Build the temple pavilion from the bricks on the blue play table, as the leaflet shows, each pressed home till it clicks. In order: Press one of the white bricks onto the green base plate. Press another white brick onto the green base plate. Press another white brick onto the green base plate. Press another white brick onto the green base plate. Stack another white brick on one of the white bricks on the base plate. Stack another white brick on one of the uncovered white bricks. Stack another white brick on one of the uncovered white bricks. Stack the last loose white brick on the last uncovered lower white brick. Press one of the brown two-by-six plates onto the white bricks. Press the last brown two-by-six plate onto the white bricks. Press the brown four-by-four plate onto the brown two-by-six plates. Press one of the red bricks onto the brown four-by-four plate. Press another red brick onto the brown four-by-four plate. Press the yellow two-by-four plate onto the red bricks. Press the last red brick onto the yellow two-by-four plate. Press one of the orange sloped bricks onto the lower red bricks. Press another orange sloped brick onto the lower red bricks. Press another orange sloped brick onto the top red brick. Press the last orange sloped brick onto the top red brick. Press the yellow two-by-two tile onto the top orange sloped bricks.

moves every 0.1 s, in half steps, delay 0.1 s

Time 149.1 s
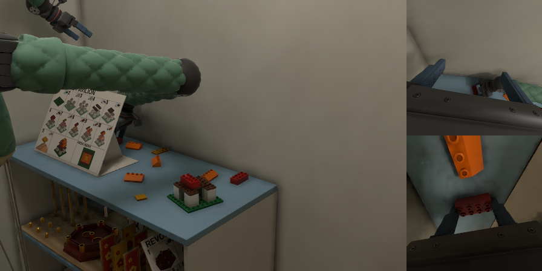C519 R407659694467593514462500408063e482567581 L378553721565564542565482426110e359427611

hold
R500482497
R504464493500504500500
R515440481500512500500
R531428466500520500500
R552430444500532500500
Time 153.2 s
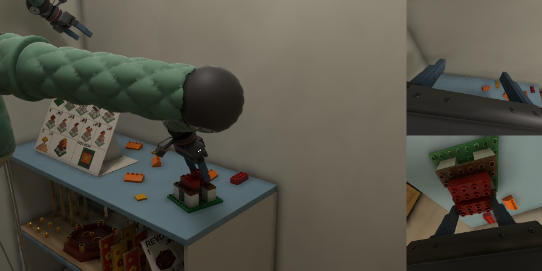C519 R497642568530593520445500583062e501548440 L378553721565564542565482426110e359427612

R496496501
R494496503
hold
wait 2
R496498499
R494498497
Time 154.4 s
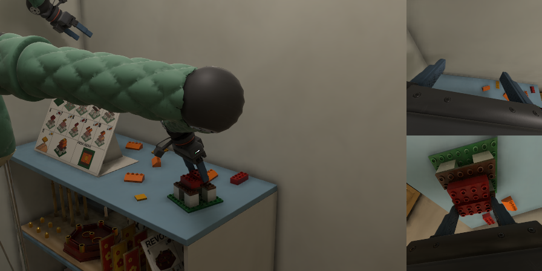C519 R496643568530593520445500583062e501548440 L378553721565564542565482426110e359427612

R497506500
R497510500
R497516500
R497520500
R497524500
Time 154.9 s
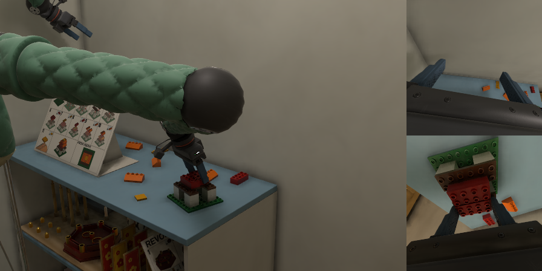C519 R496644568531593520445500583062e501549441 L378553721565564542565482426110e359427612

R497522500
R499518499
R499512499
R497504500e506494511
R497502500e504498513
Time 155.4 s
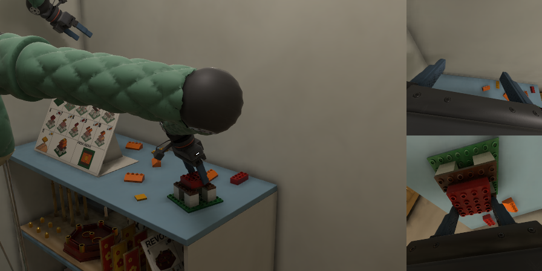C519 R496644568531593521445500583062e501549441 L378553721565564542565482426110e359428612

R497502500499500501500e504500510
hold
hold
R497502500499500501514
R497502500499500501512
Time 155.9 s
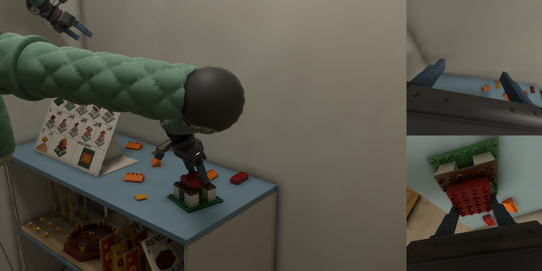C519 R496644568530593520445500583062e501548441 L378553721565564542565482426110e359427612

hold
hold
R497494500
R496478499
R494460500500498500500
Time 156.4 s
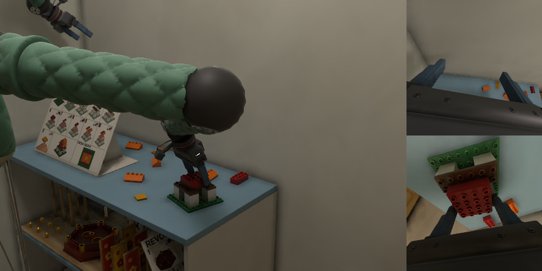C519 R496645568530593520445500583074e502548441 L378553721565564542565482426110e359427612

R492438509500488500500
R489428520497476503476
R479438538494458506500
R470456557493442507500e520482542
R466478567492434506500e528484560
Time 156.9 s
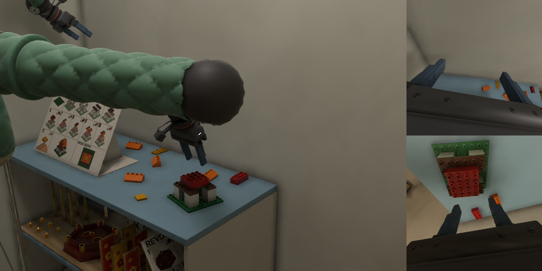C519 R493631573523595523428500569050e501545440 L378553721565564542565482426110e359427612

R463492570492434506500e531486575
R463502570490432504500
R461508568490432504500
R464510566489432503500
R466512564490434502500e525496597
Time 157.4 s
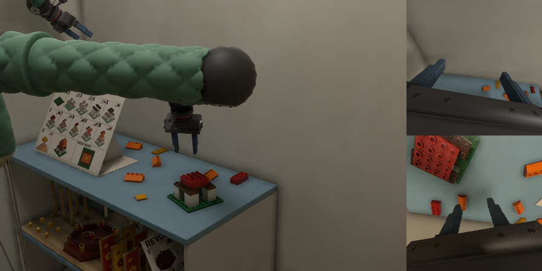C519 R486630589506597523402500522050e508542458 L378553721565564542565482426110e359427612

R464512566490432499500e523494609
R464512566490432499500e520496609
R466512564489432497500e516500610
R468510564490434496500e511500606
R468510564491434494500e507500607
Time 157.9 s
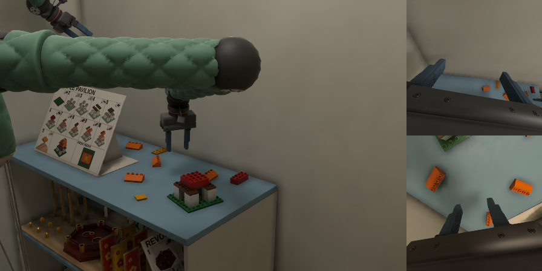C519 R477635607494599512409500458050e513540483 L378553721565564542565482426110e359427612

R470512563493434493500e501500607
R468512564493434493500
R470510565493434490500
R470512565494432489500
R471512564496432490500e484504605
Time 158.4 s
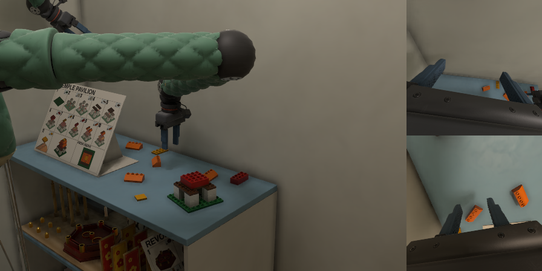C519 R469638624497600502448500414050e513540510 L378553721565564542565482426110e359427611

R473512565496434490500e483502601
R470510568497434489500e480502598
R471510567500434489500e479502588
R471512570503432489500e474502589
R473510568503434489500e474506581
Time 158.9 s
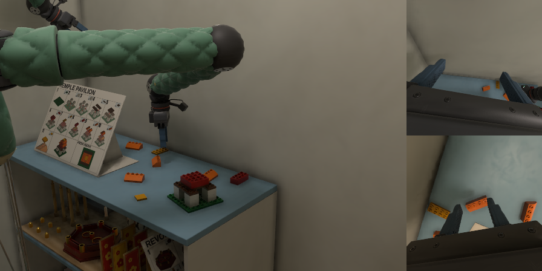C519 R463642641505600500505500400050e509539533 L378553721565564542565482426110e359427611

R473512571503432489500e474510575
R471514570504434490500e474512570
R471514570507436490500e474514567
R471514564507446493500e474516561
R474518556506462494500
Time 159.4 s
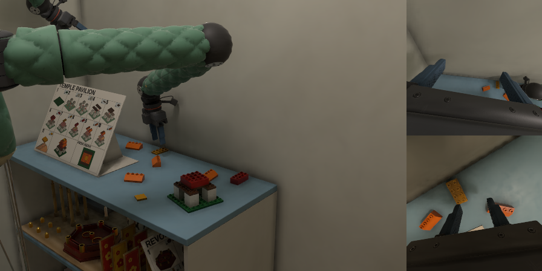C519 R456646660512599509560500420050e503539551 L378553721565564542565482426110e359427611

R481518540503478497500
R488514521
R494508509
hold
hold
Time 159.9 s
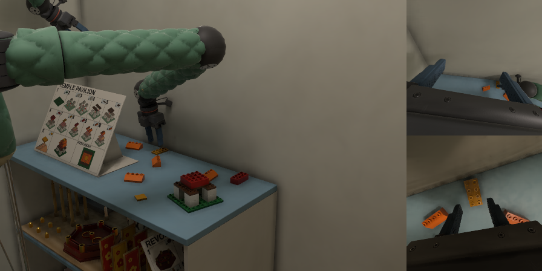C519 R453650667512599512570500429050e499542559 L378553721565564542565482426110e359427611

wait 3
R499496496
hold
hold
R499498499
hold
R499500499
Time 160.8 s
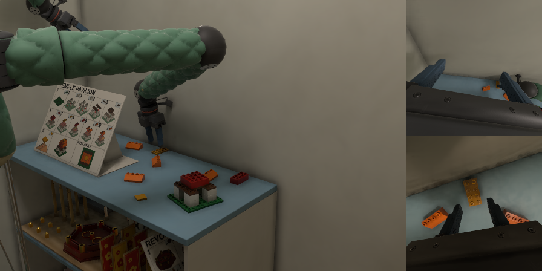C519 R453650667512599512570500429050e499542559 L378553721565564542565482426110e359427611

R499510499
R497524500
R497536500
R496542499501498499500
R499534499
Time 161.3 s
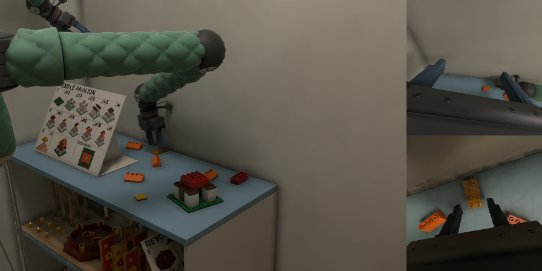C519 R453655667512599512570500429050e499545560 L378553721565564542565482426110e359427611

R499522499
hold
hold
R499498499500500500460
R499498499500500500460
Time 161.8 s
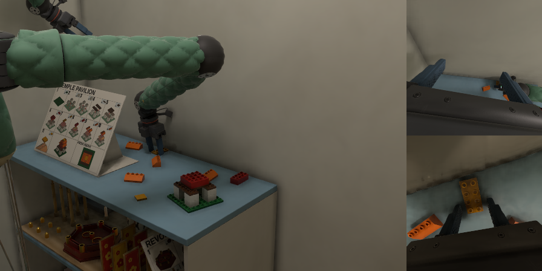C519 R453661667513598512571500429050e498548561 L378553721565564542565482426110e359427611

R499498499500500500460
R499498499500500500460
hold
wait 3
R500484494500502500500
R503468486500506500500
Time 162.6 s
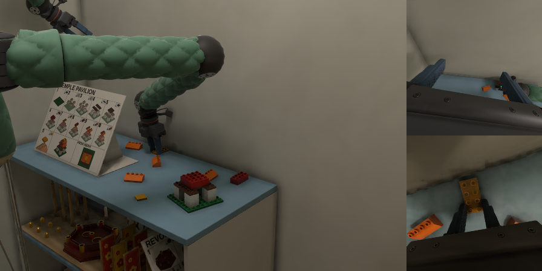C519 R453661667512598512571500429031e498548560 L378553721565564542565482426110e359427611

R511454463500514500500
R522452435500522500500
R530458412500528500500e532476430
R534470396500534500500e533480420
R537476391500536500500
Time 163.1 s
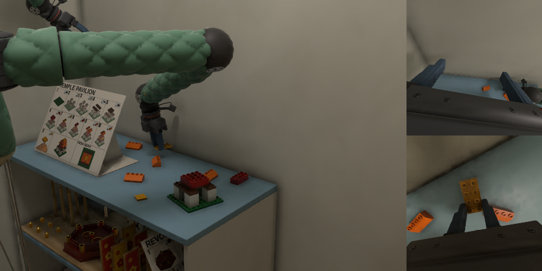C519 R458651652514598511557500418031e504542549 L378553721565564542565482426110e359427611

R535484389499534501500
R537490391497534500500
R535500392497534500500
R528518405499532499500e515512428
R523536425499528499500e509522448
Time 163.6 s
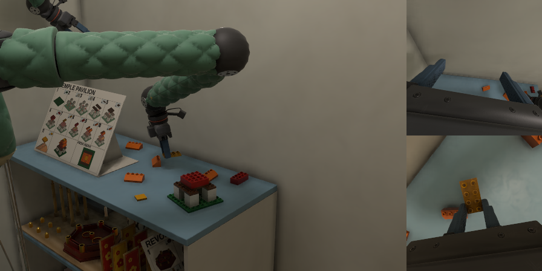C519 R467649625516599506530500405031e511540524 L378553721565564542565482426110e359427611

R514548452500520500500e504530473
R508550474500514500500
R500538492
R499522499500502500519
hold
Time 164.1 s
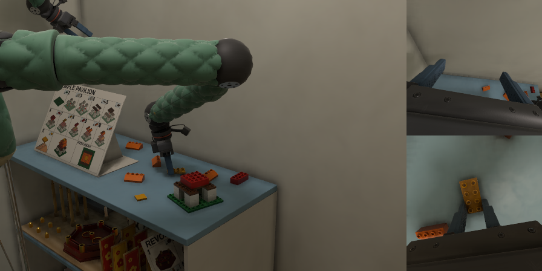C519 R470660616517598503517500401031e513545516 L378553721565564542565482426110e359427611

hold
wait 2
R497498500
hold
hold
R497484500500500500532
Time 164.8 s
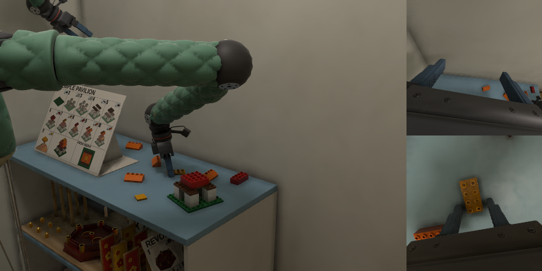C519 R470661616517599503517500401050e513546516 L378553721565564542565482426110e359427611

R497472500500504500500
R497466500499526501500
R497472497499550504500
R497476497500564506500e500510500
R497478497502568507500e500510497
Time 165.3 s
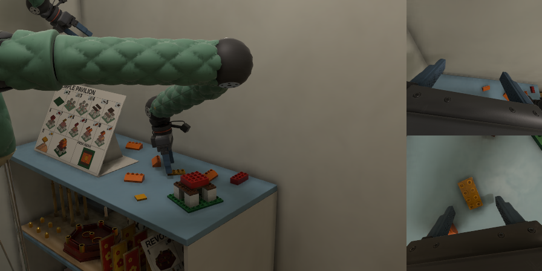C519 R470655615515599499493500400082e513545515 L378553721565564542565482426110e359427611

R499480499503568508500e500510494
R500480500504566507500e501508490
R503480500503566506500
R504478501503568506500
R507482501506568506500
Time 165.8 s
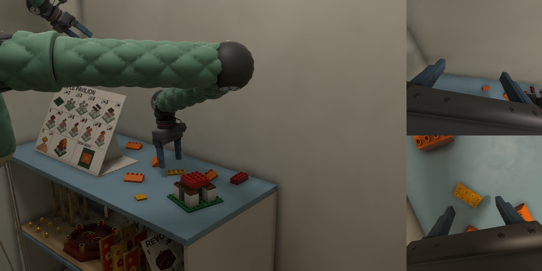C519 R471651615507600495443500418082e513546512 L378553721565564542565482426110e359427611

R510488501507568504500
R513496501507568504500e500514486
R513498504506566503500
R511506503506556503500
R504512501504542501500
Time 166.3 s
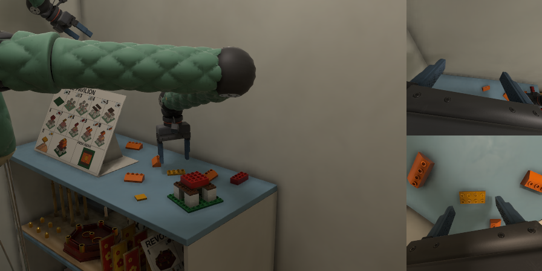C519 R474649616501600498405500470082e513549506 L378553721565564542565482426110e359427611

R501508501503522500500
hold
hold
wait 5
R496508501
R496522501
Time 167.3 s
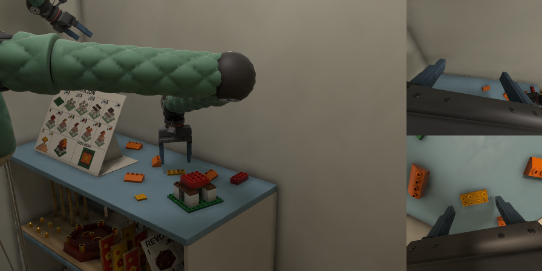C519 R475651616500600500401500483082e513551504 L378553721565564542565482426110e359427611

R496538501
R497542500500502500500
R497534500
R500520500
R499510499
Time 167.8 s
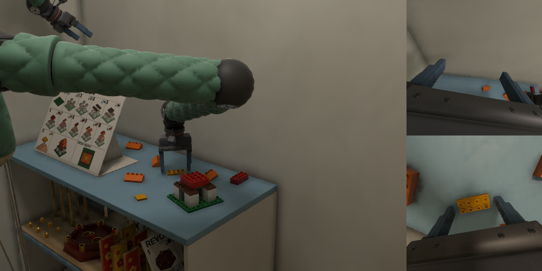C519 R475659617500600500401500484082e513556506 L378553721565564542565482426110e359427611

hold
hold
R497498500500500500460
R497498500500500500460
R497498500500500500460
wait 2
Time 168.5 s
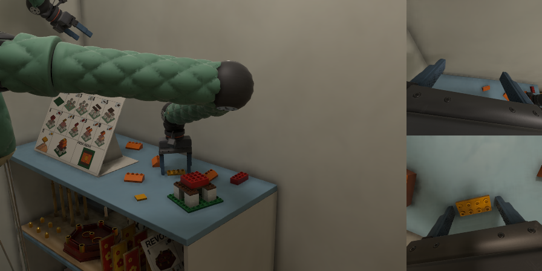C519 R475661616500600500401500484082e513557506 L378553721565564542565482426110e359427611

R497496500500500500460
R497498500500500500490
R497498500500500500490
R497498500500500500490
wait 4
R501484493500498500500
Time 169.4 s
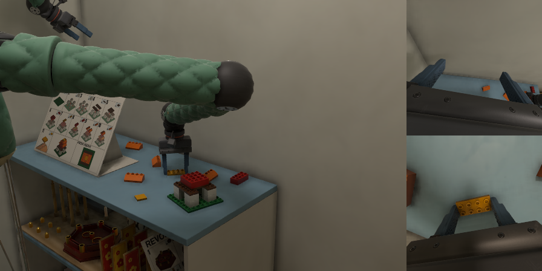C519 R475661617500600500401500484063e513557506 L378553721565564542565482426110e359427611

R504470482500496500500e503482489
R514454457500490500500
R519448435500484500500
R527444415500480500500
R528444405500476500500
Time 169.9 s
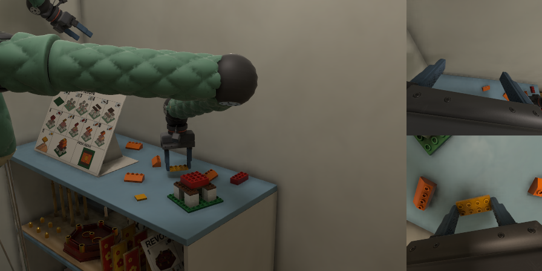C519 R478652607500600501403500476063e514551497 L378553721565564542565482426110e359427611

R531444402499476499500e492470397
R531446402497476500500e487468396
R533446403499476501500e482470393
R531452405499476501500
R528460408499478499500
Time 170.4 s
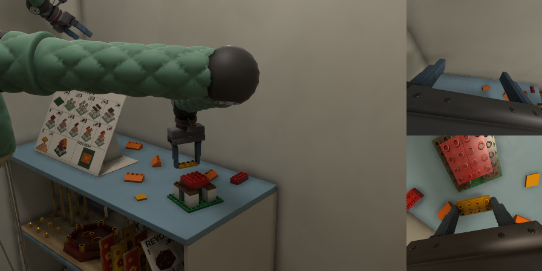C519 R486640584500600501410500457063e511543468 L378553721565564542565482426110e359427612

R524472418499482499500
R518498442500488500500
R512516462499492501500
R505522480
R500518494
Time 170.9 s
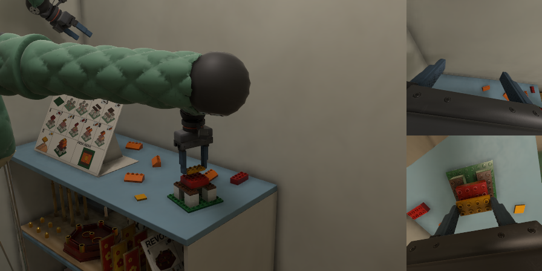C519 R492637565499600500417500445063e504543447 L378553721565564542565482426110e359428612

R497510500
hold
R497496500501500499500
hold
hold
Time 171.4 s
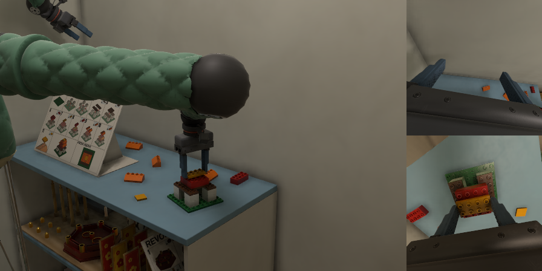C519 R493640565500600500417500445063e504544446 L378553721565564542565482426110e359428611

R497500500
R496502501
R497504500
R497504500
R497510500
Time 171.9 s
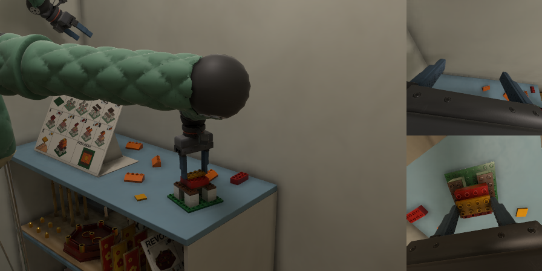C519 R493641565500600500417500445063e504544447 L378553721565564542565482426110e359428611

R497516500e506502517
R497520500e506504517
R497524500e506504514
hold
hold
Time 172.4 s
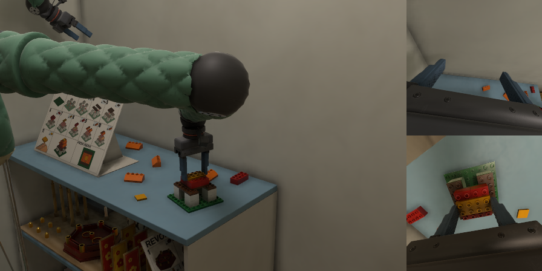C519 R493642565500600500417500445063e505543448 L378553721565564542565482426110e359427612

R497510500
R496502499
R497500500
hold
hold
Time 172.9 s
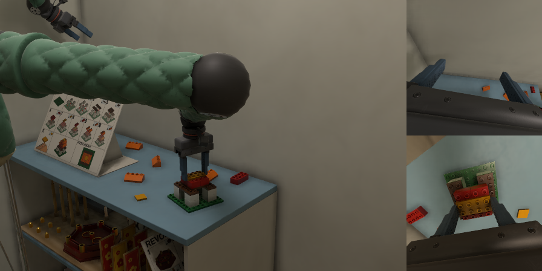C519 R493642566500600500417500445063e504544447 L378553721565564542565482426110e359428612

hold
R496500499500500500514
R496500499500500500511
hold
hold
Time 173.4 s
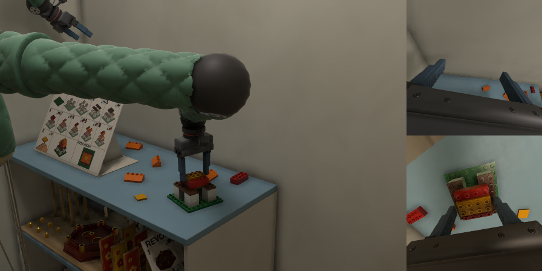C519 R493642565500600500417500445074e504544447 L378553721565564542565482426110e359427612

R497494500
R497480500
R497464500500496500500
R506446506499478499500
R516438515497458497476
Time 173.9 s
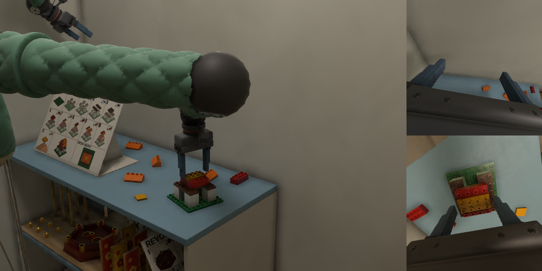C519 R493638565500600500418500443074e504543446 L378553721565564542565482426110e359427612

R530454529497442497500
R542478540497436497500e519486549 Le510510504
R549498545496432496500e522490558
R549510545497432494500e519498558
R547520543499432496500e518504554
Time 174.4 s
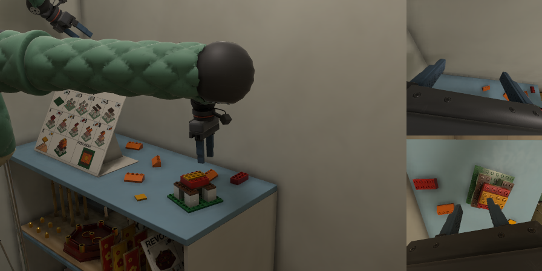C519 R502631574503600498459500409050e507539453 L378553721565564542565482426110e359427612

R547524543499432496500e516506555
R546524542500432494500e515506554
R546526542500432494500e513506552
R546526545503432494500e512506551
R546526545503432494500e511508549
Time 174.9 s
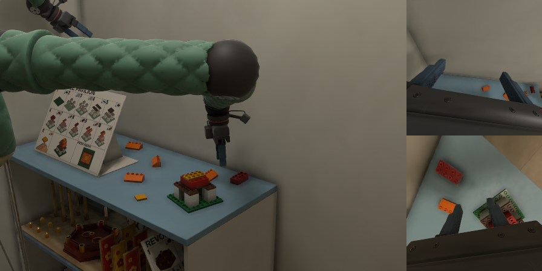C519 R515638585507600501518499402050e510540465 L378553721565564542565482426110e359427612

R544528543503432494500e511510549
R543528542501434496500
R540528539503438497500
R536528535503446497500
R526526525503464497500
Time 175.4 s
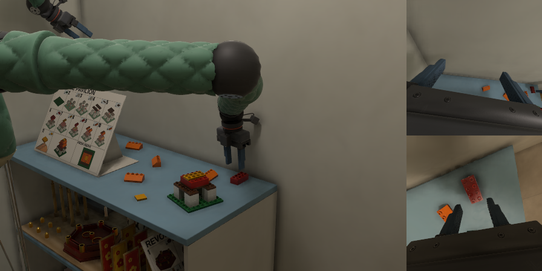C519 R527647596508599507569500428050e512542475 L378553721565564542565482426110e359427611

R512518514501484499500
R503506506501496499500
hold
R497496500
hold
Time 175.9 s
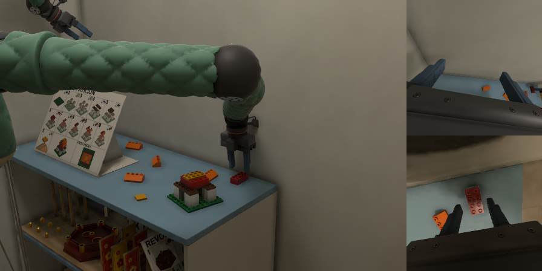C519 R530650599508599509577500436050e513544479 L378553721565564542565482426110e359427611

R497500500
R497510500
R499520499
R499530499
R497534500
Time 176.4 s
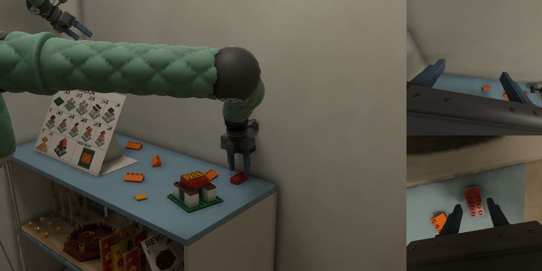C519 R530653599508599509577500436050e513545479 L378553721565564542565482426110e359427611

R497530500
R496518499
R497508497e502506518
hold
hold
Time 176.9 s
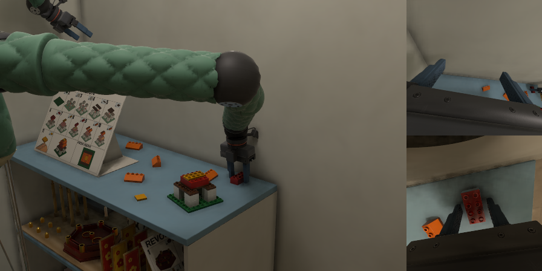C519 R530660599508599509577500436050e513548481 L378553721565564542565482426110e359427611

R497496500500500500460
R497496500500500500460
R497496500500500500460
R497496500500500500460
R497496500500500500469
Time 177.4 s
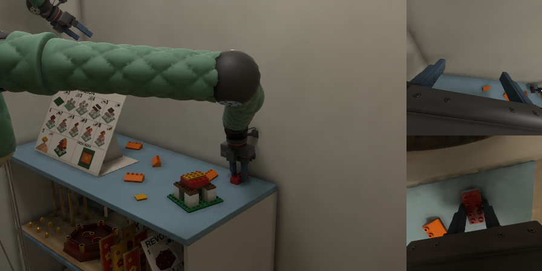C519 R530660599508599509577500436031e513547481 L378553721565564542565482426110e359427612

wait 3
R497480500
R494462497500502500500
R483438486500506500500
R469424472500510500500
R450418457500514500500
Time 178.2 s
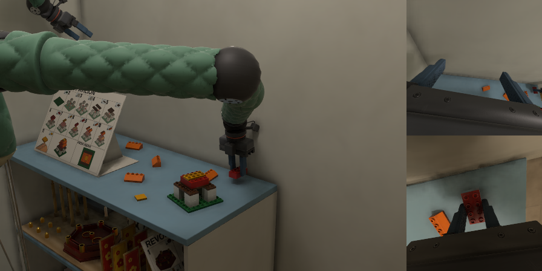C519 R528652597508599509575500434031e513545478 L378553721565564542565482426110e359427612

R436428443499516499500e491476444
R426440433499516499500e485480438
R418450429499516501500e484488434
R417460428499516501500e481494437
R417462428499516501500
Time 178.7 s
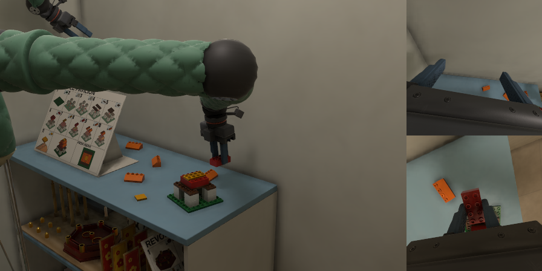C519 R511636582509599508565500424031e509539460 L378553721565564542565482426110e359427612

R421474432499516501500
R428484439499514501500
R441506451499510501500
R463522469500506500500
R481526485
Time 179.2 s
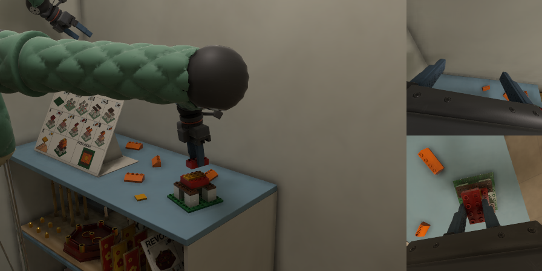C519 R494633567510599507556500417031e503540444 L378553721565564542565482426110e359427612

R493520496
hold
R496502499
hold
hold
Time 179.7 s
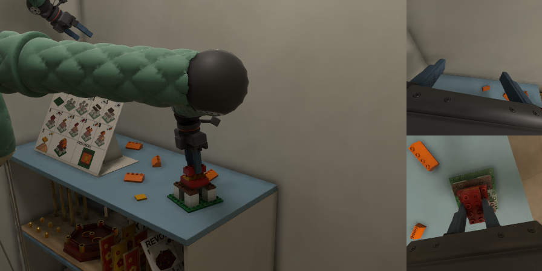C519 R493637565510599507556500417031e503541444 L378553721565564542565482426110e359427612

R497496500500502500500
R497498500
hold
R497500500
R497502500
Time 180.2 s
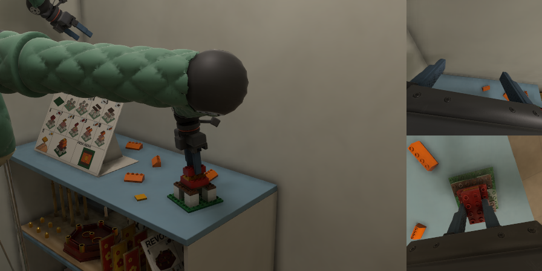C519 R493637565510599507555500416031e503541444 L378553721565564542565482426110e359427612

R496506499
R497510500
R497514500e507498515
R497520500
R497524500
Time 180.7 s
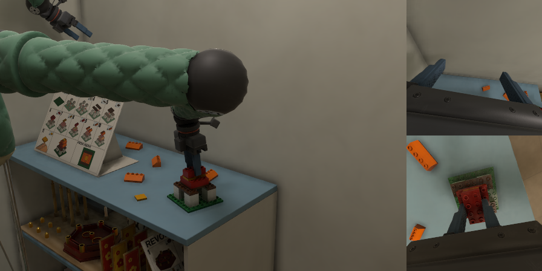C519 R492638565511599507555500416031e503541444 L378553721565564542565482426110e359427612

hold
hold
R499510499
R499502499
R497500500
hold
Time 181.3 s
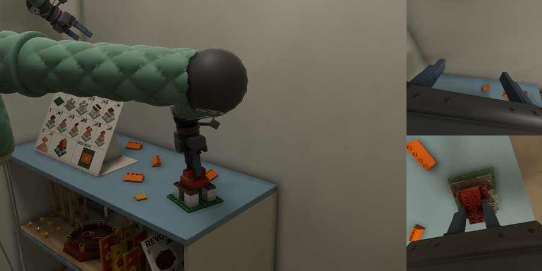C519 R493639565511599507555500416031e503541445 L378553721565564542565482426110e360428612

R496500499
hold
R496500499499500501514
R496500499499500501511
hold
